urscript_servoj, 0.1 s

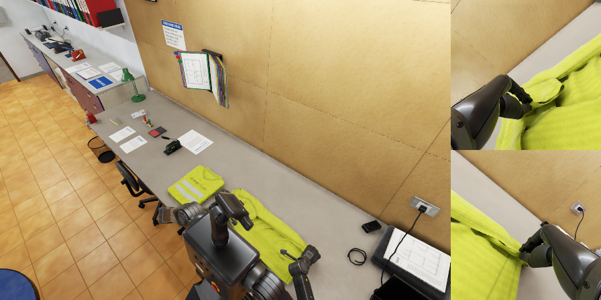R joints 4 48 -36 125 -12 -57 63, 426 -227 37, 37 0 -93, 93 0 37, 0, tips 16 40 125, 22 51 126, 5 48 125, -13 47 121, -28 49 109. L joints -11 48 -26 136 -15 -58 60, 367 227 54, 37 0 -93, -93 0 -37, 0, tips 13 -39 124, 22 -50 126, 7 -51 126, -13 -47 121, -28 -49 109. Torso joints 281. Base. Camera -244 -351 1359, 49 55 -68, 71 -70 -6
servoj([0.0715, 0.8336, -0.6199, 2.1731, -0.2013, -0.9876, 1.0931]) # right
rq_move(255) # right
set_thumb([0.016, 0.040, 0.125]) # right
set_index([0.022, 0.051, 0.126]) # right
set_middle([0.005, 0.048, 0.125]) # right
set_ring([-0.013, 0.047, 0.121]) # right
set_little([-0.028, 0.049, 0.109]) # right
servoj([-0.1948, 0.8307, -0.4552, 2.3650, -0.2600, -1.0163, 1.0397]) # left
rq_move(255) # left
set_thumb([0.013, -0.039, 0.124]) # left
set_index([0.022, -0.050, 0.126]) # left
set_middle([0.007, -0.051, 0.126]) # left
set_ring([-0.013, -0.047, 0.121]) # left
set_little([-0.028, -0.049, 0.109]) # left
set_torso([0.281])
set_base([0.000, 0.000, 0.0000])

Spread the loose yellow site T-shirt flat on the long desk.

servoj([0.0710, 0.8335, -0.6198, 2.1728, -0.2023, -0.9876, 1.0934]) # right
set_thumb([0.020, 0.082, 0.102]) # right
set_index([0.018, 0.025, 0.113]) # right
set_middle([0.005, 0.037, 0.119]) # right
set_little([-0.028, 0.050, 0.109]) # right
servoj([-0.2008, 0.8307, -0.4533, 2.3620, -0.2694, -1.0096, 1.0429]) # left
set_thumb([0.020, -0.079, 0.101]) # left
set_index([0.018, -0.025, 0.113]) # left
set_middle([0.005, -0.038, 0.119]) # left
set_ring([-0.013, -0.048, 0.122]) # left
set_little([-0.027, -0.049, 0.109]) # left
set_base([0.000, 0.000, 0.0001])
